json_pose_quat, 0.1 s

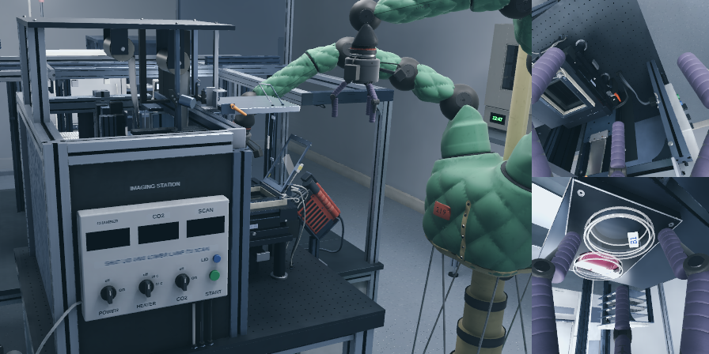R 655 -579 246, 23 -29 -93, 39 90 -19, 77. L 543 17 517, 0 0 -100, 0 100 0, 102. Camera 1390 1249 780, -42 -86 -27, -90 43 3
{"right": {"position": [0.655, -0.579, 0.246], "rotation": [0.144, 0.186, 0.964, -0.125], "gripper": 0.077}, "left": {"position": [0.543, 0.017, 0.517], "rotation": [0.001, 0.000, -1.000, -0.001], "gripper": 0.102}}

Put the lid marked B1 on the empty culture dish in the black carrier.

{"right": {"position": [0.654, -0.578, 0.257], "rotation": [0.144, 0.186, 0.964, -0.126]}, "left": {"rotation": [0.001, 0.000, -1.000, 0.000]}}
